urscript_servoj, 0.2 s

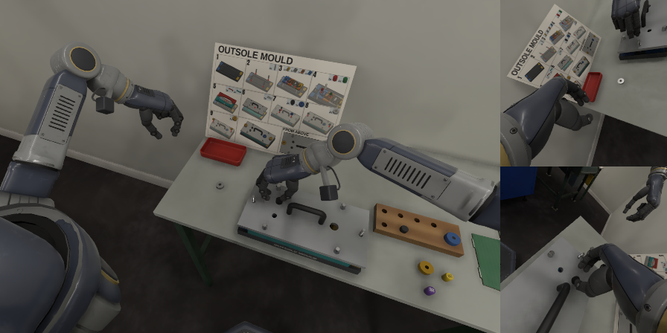R joints 16 79 -94 78 107 -53 -45, 449 83 80, -1 3 -100, -13 99 4, 24, tips 15 29 124, 24 67 125, 6 67 125, -10 40 66, -21 39 59. L joints 71 64 -54 79 84 -92 -47, 487 402 162, 0 -1 -100, -71 71 0, 24, tips 15 -27 125, 23 -66 125, 7 -66 125, -10 -40 66, -21 -39 59. Torso joints 569. Base. Camera 107 29 606, 60 22 -77, 34 -94 0
servoj([0.2803, 1.3813, -1.6444, 1.3598, 1.8651, -0.9262, -0.7882]) # right
rq_move(192) # right
set_thumb([0.015, 0.029, 0.124]) # right
set_index([0.024, 0.067, 0.125]) # right
set_middle([0.006, 0.067, 0.125]) # right
set_ring([-0.010, 0.040, 0.066]) # right
set_little([-0.021, 0.039, 0.059]) # right
servoj([1.2424, 1.1204, -0.9400, 1.3818, 1.4574, -1.6041, -0.8162]) # left
rq_move(192) # left
set_thumb([0.015, -0.027, 0.125]) # left
set_index([0.023, -0.066, 0.125]) # left
set_middle([0.007, -0.066, 0.125]) # left
set_ring([-0.010, -0.040, 0.066]) # left
set_little([-0.021, -0.039, 0.059]) # left
set_torso([0.569])
set_base([0.000, 0.000, 0.0000])

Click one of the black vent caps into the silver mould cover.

servoj([0.3171, 1.3655, -1.6413, 1.3742, 1.8649, -0.9342, -0.8142]) # right
rq_move(184) # right
set_thumb([0.016, 0.026, 0.124]) # right
set_index([0.024, 0.068, 0.125]) # right
set_middle([0.006, 0.068, 0.125]) # right
set_little([-0.021, 0.039, 0.058]) # right
servoj([1.2445, 1.1196, -0.9398, 1.3856, 1.4574, -1.6046, -0.8150]) # left
set_little([-0.022, -0.039, 0.059]) # left
set_base([0.000, 0.000, -0.0002])
